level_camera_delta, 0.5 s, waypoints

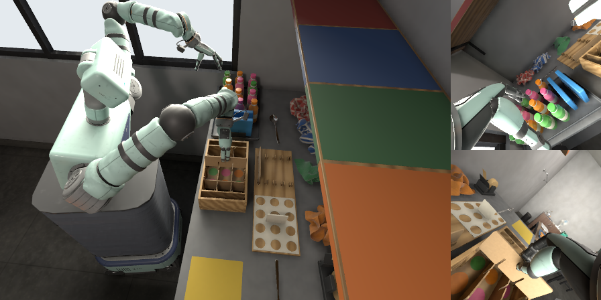R 7 723 552, -2 98 -18, -7 -18 -98, 0, tips 13 35 104, 18 45 105, 5 45 105. L -67 593 928, 0 100 0, -100 0 -6, 81, tips 13 10 103, 18 -89 104, 3 -90 105. Base. Camera 1645, 1 77 63, 100 -1 0

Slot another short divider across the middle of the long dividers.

R500507501501501500501t505527485i497481490m500488493 L500500500500500500500
